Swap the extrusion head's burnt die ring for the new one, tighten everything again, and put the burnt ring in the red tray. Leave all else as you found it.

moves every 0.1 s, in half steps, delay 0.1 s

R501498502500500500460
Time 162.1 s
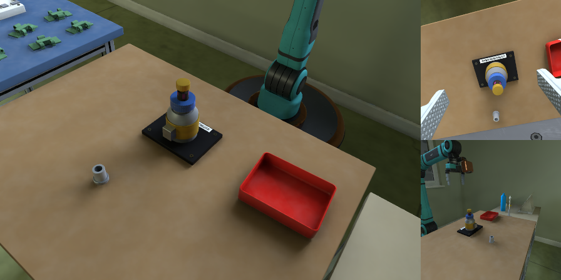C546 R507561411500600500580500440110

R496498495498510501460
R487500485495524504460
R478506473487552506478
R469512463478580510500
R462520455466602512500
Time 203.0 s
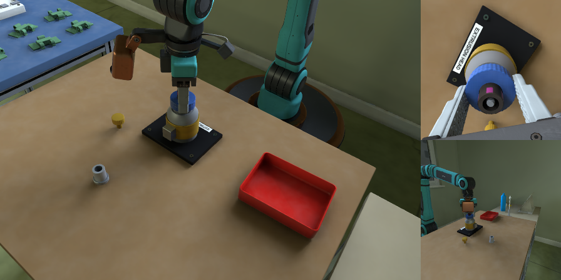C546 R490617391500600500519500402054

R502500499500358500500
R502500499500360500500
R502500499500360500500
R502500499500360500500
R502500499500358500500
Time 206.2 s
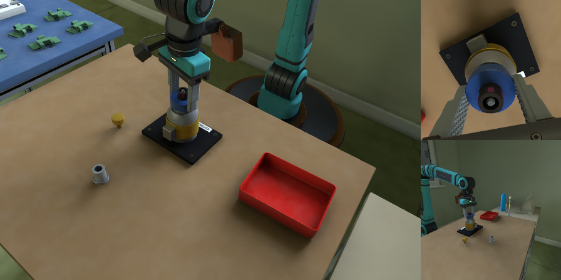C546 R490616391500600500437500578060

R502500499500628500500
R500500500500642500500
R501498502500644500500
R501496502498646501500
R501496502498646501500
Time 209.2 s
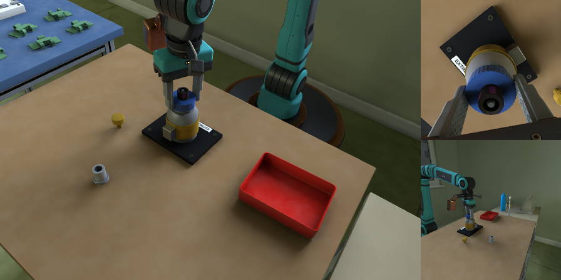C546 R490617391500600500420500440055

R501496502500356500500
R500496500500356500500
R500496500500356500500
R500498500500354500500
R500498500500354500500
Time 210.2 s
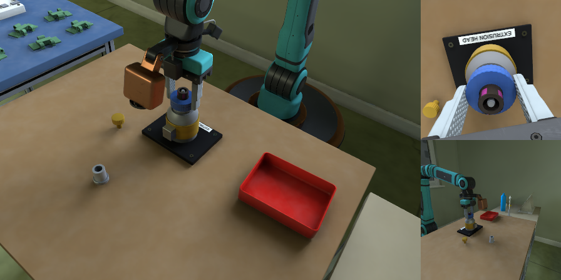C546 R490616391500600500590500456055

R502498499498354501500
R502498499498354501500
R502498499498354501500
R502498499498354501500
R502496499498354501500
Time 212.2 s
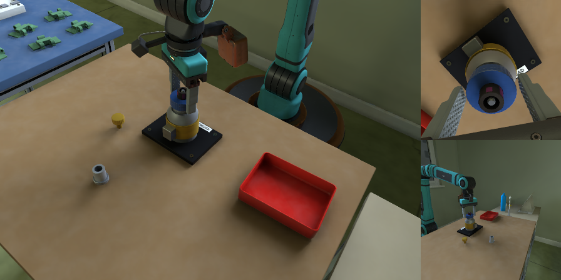C546 R490616391500600500466500594064

R502498501498646501500
R502496501498646501500
R500498500500646500500
R500498500500644500500
R501498502500644500500
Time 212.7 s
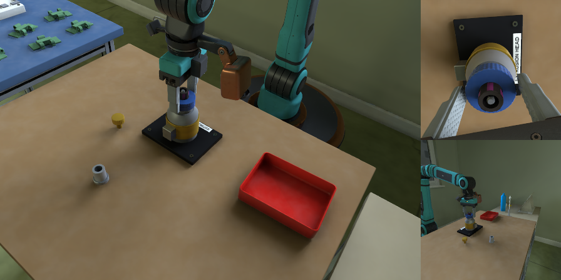C546 R490616391500600501563500578064

R501498502498644501500
R501496502498646501500
R501498502498646501500
R502498501500646500500
R502498501500644500500
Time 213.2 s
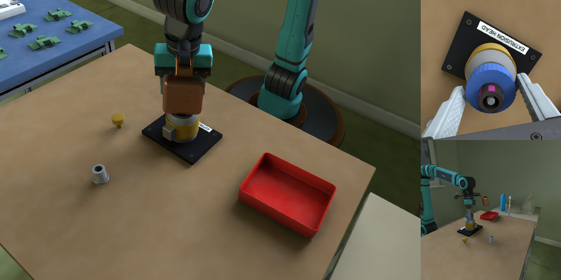C546 R490616391500600500599500487064

R502496501500644500500
R502496501500644500500
R501496502501646502500
R501498502501646502500
R501498502501646502500
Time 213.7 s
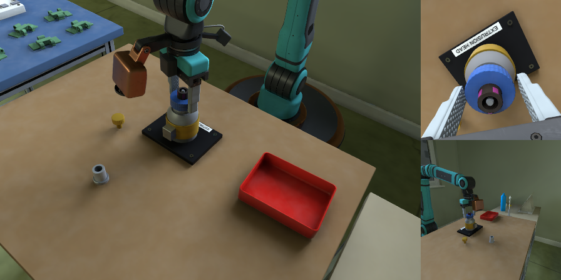C546 R490616391500600500551500414064

R502498501500644500500
R502498501500644500500
R502498499500644500500
R500498500500646500500
R501498502502646499500
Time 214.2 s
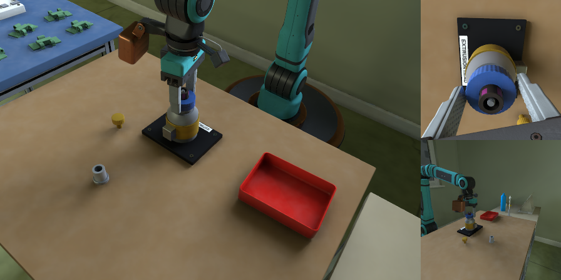C546 R490616390500600499445500417064

R501498502501646498500
R501498502499644498460
R501498502500588500460
R502498501500500500460
R502498501500420500490
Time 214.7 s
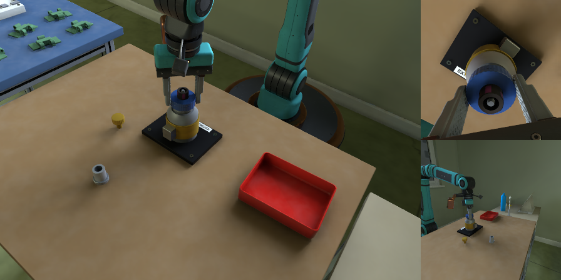C546 R490616390500600499402500480055

R502498501500374500490
R501498502500358500490
R501498502500354500500
R501498502500356500500
R501498502500356500500
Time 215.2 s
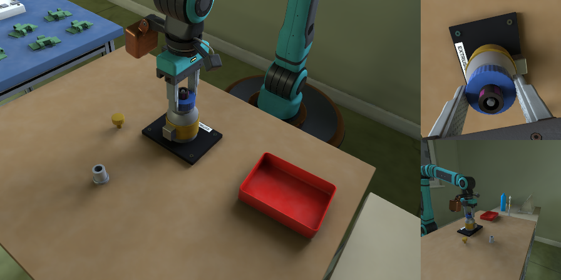C546 R490616391501600500460500409055

R500498500500354500500
R500498500498354501500
R500498500498354501500
R500498500498356501500
R500498500498356501500
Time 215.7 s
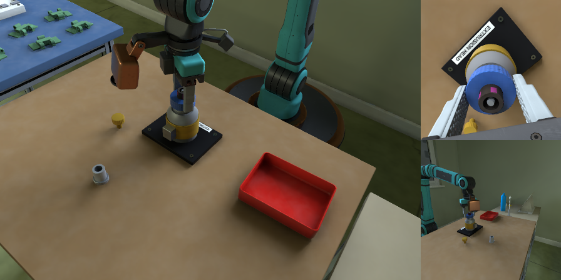C546 R490616391500600500548500412055

R500498500498356501500
R501498498498354501500
R501498498498354501500
R501498498498354501500
R501498498498354501500
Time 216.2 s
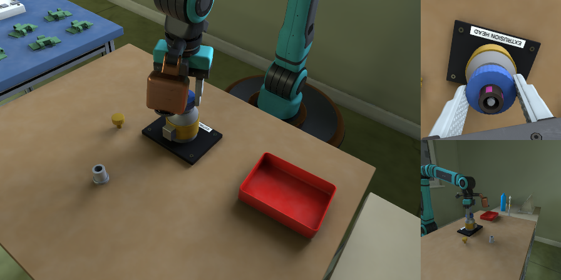C546 R490616391500600501600500495055

R502498499498354499500
R502498499499354498500
R502498499499356498500
R504498499500356500500
R504498499500356500500
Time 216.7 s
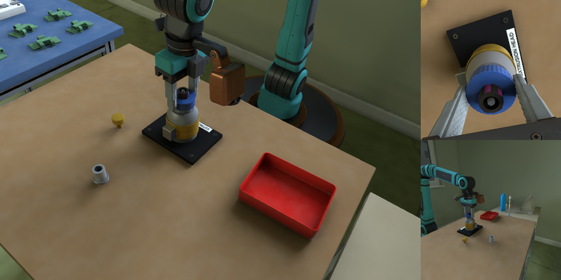C546 R490616391500600500548500588055

R504498499500354500500
R504498499500354500500
R504498499500354500500
R504498501500368500500
R504498501500410500500
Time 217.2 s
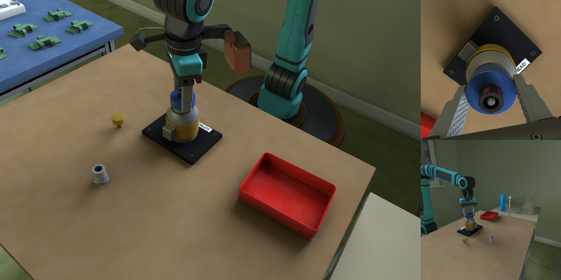C546 R490616391500600500460500592055

R504498501500452500500
hold
hold
hold
R502498501
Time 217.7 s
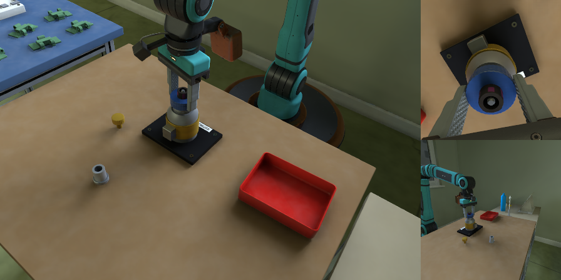C546 R490616391500600500434500575055

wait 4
R501498502500500500500
hold
hold
hold
R502498501500542500514
R504498501500584500509
R504498501500622500500
R502498501500636500500
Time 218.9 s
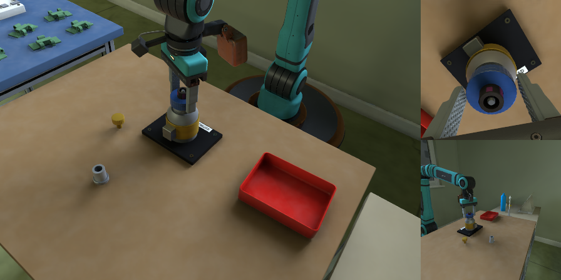C546 R490616391500600500455500589064

R501498502500642500500
R501498502499644498500
R501498502499646498500
R501498502500646500500
R501496502500646500500
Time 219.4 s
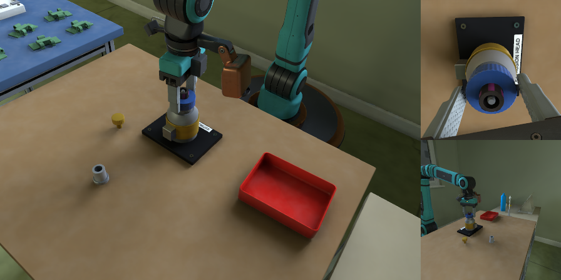C546 R490616391500600500551500586064

R502496501500644500500
R502496501498644501500
R502498501501644502500
R501498502501646502500
R501498502501646502500
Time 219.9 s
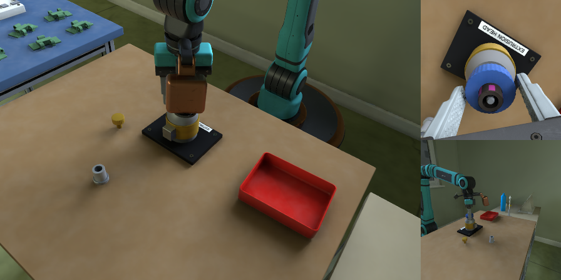C546 R490616391500600500600500502064

R501498502500646500500
R502498501500644500500
R502498501500644500500
R502498499501644502500
R501496502501644502500
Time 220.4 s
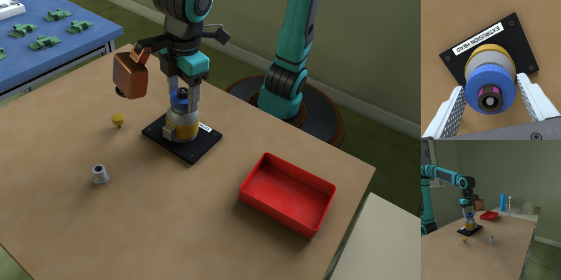C546 R490616391501600500554500416064

R501496502501646502500
R501498502500646500500
R502498501500646500500
R502498499500644500500
R501498502502644499500
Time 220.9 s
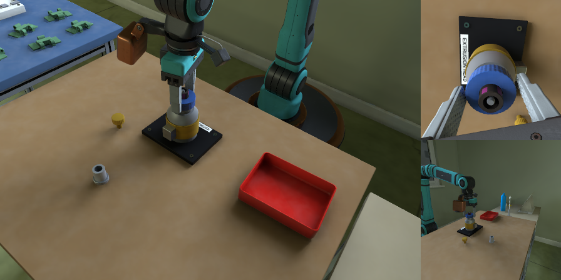C546 R490616391500600500457500410064

R501498502502644499500
R501498502502646499500
R500498500500604500460
R502498499500520500460
R501498502500434500460
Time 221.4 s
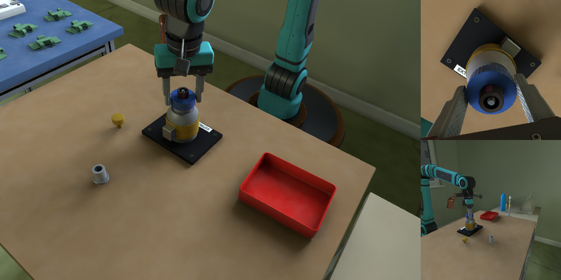C546 R490616391500600500402500480054

R502498501500380500490
R502498501500360500490
R502498501500356500490
R502498501500354500500
R501498502500354500500
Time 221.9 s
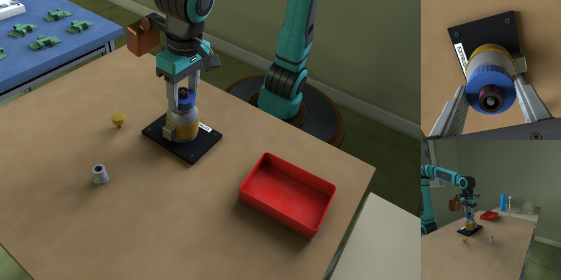C546 R490616391500600500447500415054

R501498502499354498500
R500498500499356498500
R500498500500356500500
R500498500500356500500
R502498499500354500500
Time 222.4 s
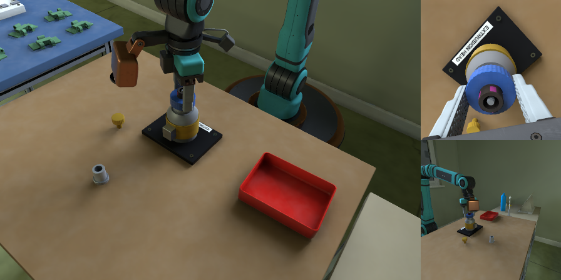C546 R490616391500600500544500410054

R502498499500354500500
R502498499500354500500
R502498499500356500500
R502498499500356500500
R502498499500354500500
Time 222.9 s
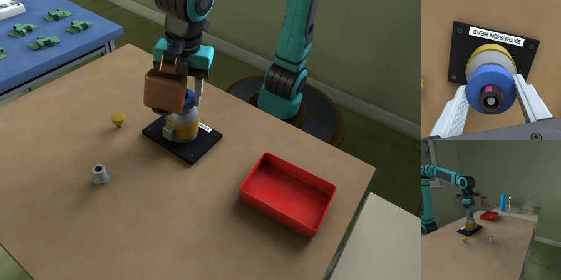C546 R490616391500600500600500501054

R502498499500354500500
R502498499500354500500
R502498499500356500500
R504498499500356500500
R504498499500354500500
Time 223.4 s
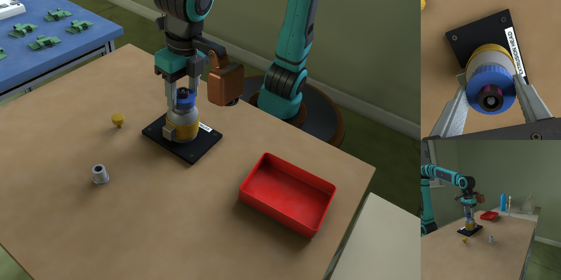C546 R490616391500600500560500580054

R504498499500354500500
R504498499500354500500
R504498499500356500500
R504498499500362500500
R504498501500400500500
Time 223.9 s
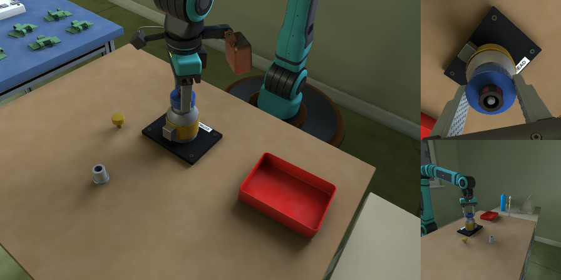C546 R490615391500600500455500589054

R504498501500444500500
hold
hold
hold
hold
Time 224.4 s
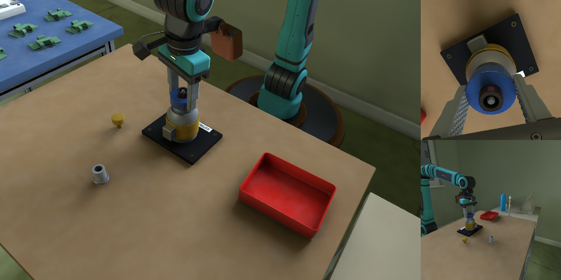C546 R490615391500600500434500575054

R502498501
hold
hold
hold
R502498501500500500500
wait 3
R502498501500546500514
R502498501500592500510
R502498501500630500500
R502498501500642500500
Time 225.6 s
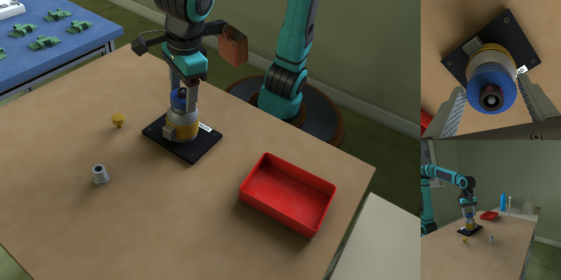C546 R490616391500600500467500594064

R502498501499644498500
R501498502500644500500
R501496502498646501500
R501496502500646500500
R502496501498646501500
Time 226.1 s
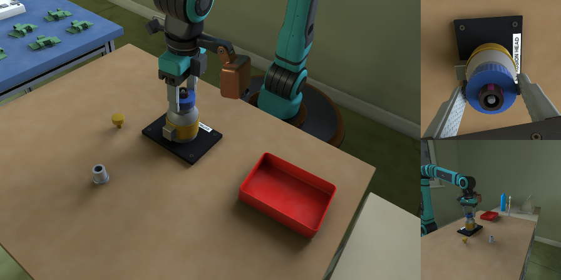C546 R490616391500600500554500584064

R501498502500644500500
R502498501500644500500
R502498501500644500500
R502498501500646500500
R501498502501646502500
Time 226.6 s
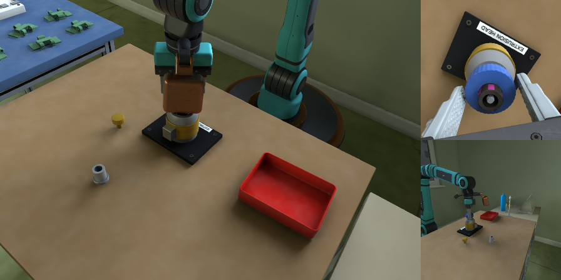C546 R490615391501600500600499498064

R501498502501646502500
R500498500501644502500
R501498502500644500500
R501498502500644500500
R502498501500646500500
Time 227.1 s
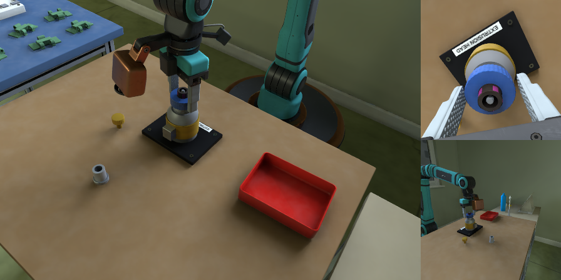C546 R490616391501600500542500409064

R502498501501646502500
R502498499502646501500
R500498500502644499500
R500498500500644500500
R501498502500644500500
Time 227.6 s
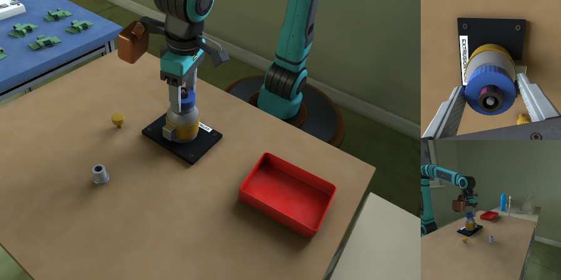C546 R490616390500600500453500412064

R501496502500646500500
R501496502502644499460
R501496502502588499460
R501498502500500500460
R502496501500420500490
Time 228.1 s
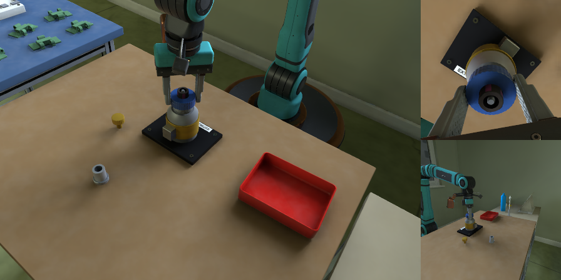C546 R490616391500600500402500480056

R502496501500376500490
R502496501500360500490
R501496502500356500500
R500496500500354500500
R500494500500354500500
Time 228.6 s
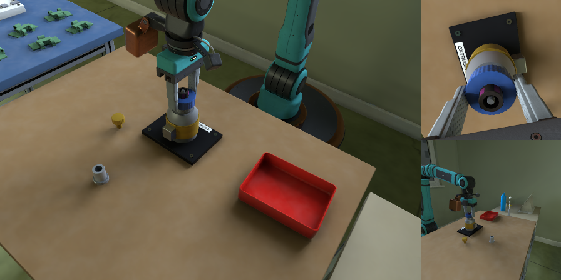C546 R490615391500600500459500409055

R500494500500354500500
R500494500500356500500
R500494500500356500500
R500494500500354500500
R500494500500354500500
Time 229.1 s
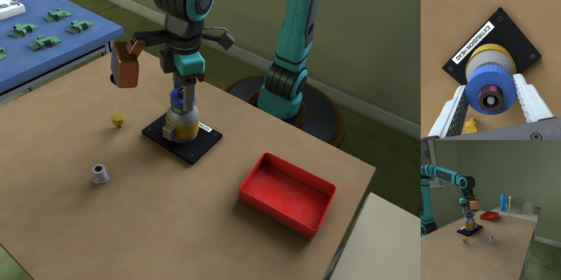C546 R490615391500600500548500412055

R502494499498354501500
R501492498498356501500
R501492498498356501500
R501492498498354501500
R502492499498354501500
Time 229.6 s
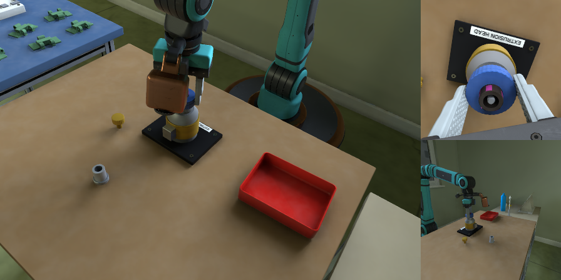C546 R490615391500600501600500494055

R502492499498354501500
R502492499498354499500
R502490499498354499500
R502490499499356498500
R502490499500356500500
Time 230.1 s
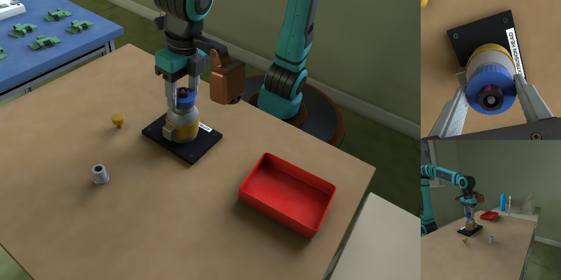C546 R490615391500600500548500588055

R502490499500356500500
R502490499500354500500
R502490499500354500500
R502494499500368500500
R502496501500410500500
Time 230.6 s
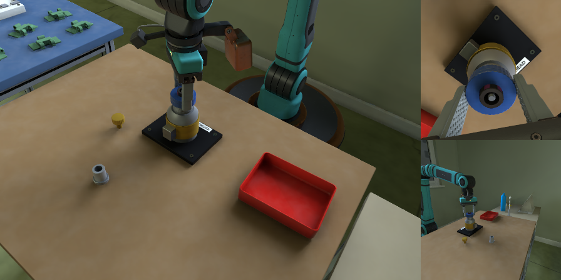C546 R490614391500600500460500592055

R502496501500452500500
hold
hold
hold
R501486502
R501474502500502500500
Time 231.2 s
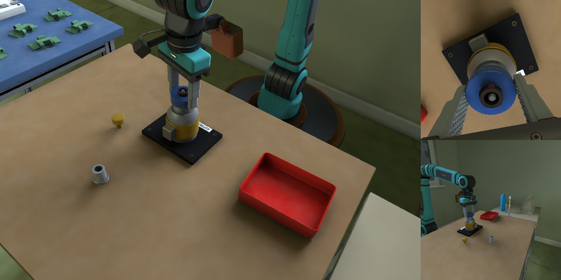C546 R490614390500600500434500575055

R501456502500514500500
R499444504500530500500
R491434511498560501500
R479430523495588504500
R458446543485612506500
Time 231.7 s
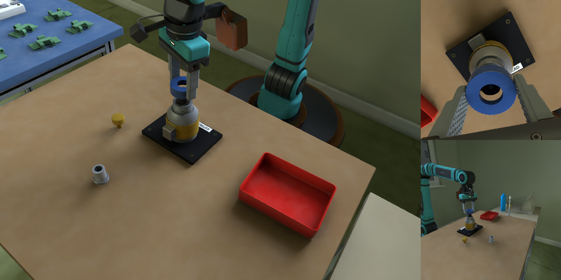C546 R489607391500600500446500584055

R438468561478624510500
R426498575470630511500
R422522578465630510500
R424542578466630505500
R430558574471628500500
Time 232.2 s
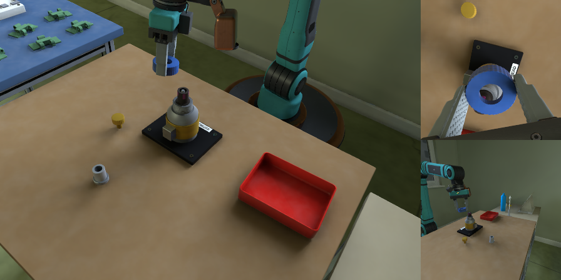C546 R478602402490599489526513596055

R438570568475628493500
R446582559480626487500
R458586549486622481500
R468590540493620475500
R480588533500618471500
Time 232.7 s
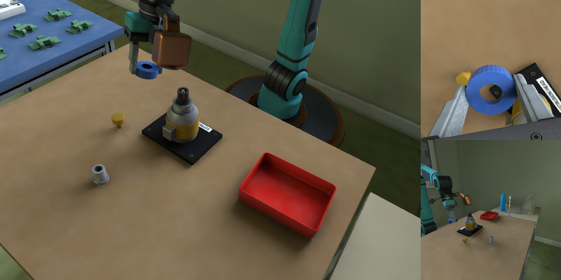C546 R465618416483598486594520529055

R491582526507616467500
R497574520510616470500
R502566514511614474500
R502558508508606483500
R503548503506594490500
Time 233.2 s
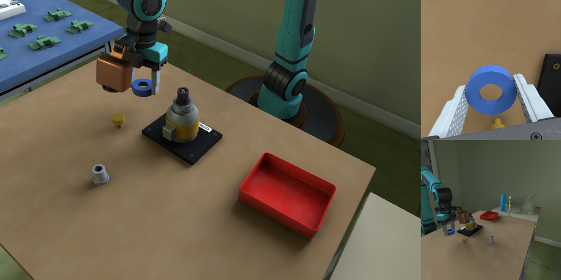C546 R463633420496600497591502458055

R502540501503566497500
R502530499502540499500
R504522499
R504514499
hold
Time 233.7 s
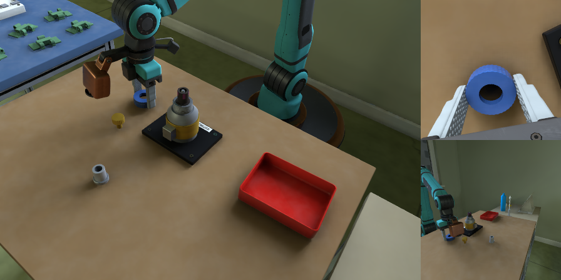C546 R463642420500600500563500422055

R502502501
hold
hold
R502496499
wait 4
R502498501500500500514
R502498501500500500513
hold
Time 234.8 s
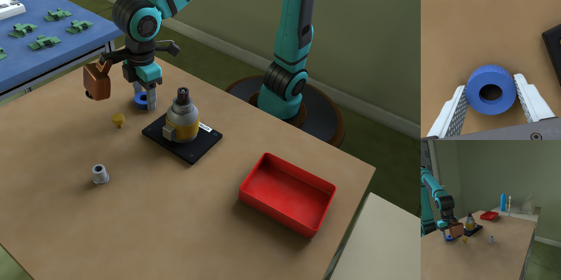C546 R463642420500600500563500422067

hold
R501492502
R500470500
R503440497498500501500
R509402493497500503500
R519374486492498509500
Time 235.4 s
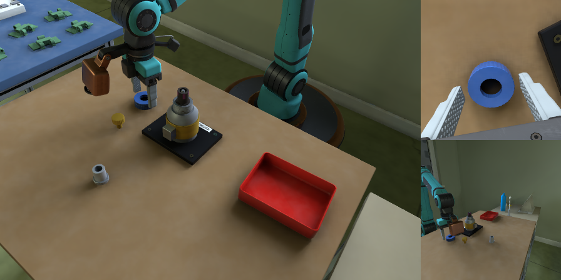C546 R463637420500600500563500422068

R536358473487492514500
R555354459483488519477
R575364441480482524500
R591380426476480526500
R602408413476476524500
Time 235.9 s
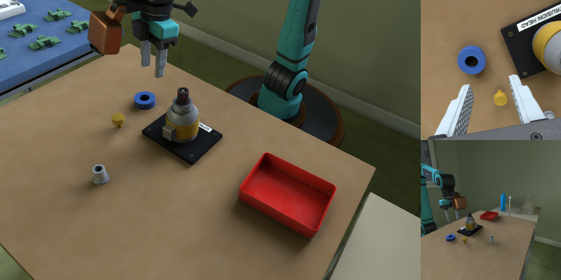C546 R474608411487598488569500428045

R605438408475474522500
R593482409480476516500
R571520420484480511500
R539550439490488507500
R511562457
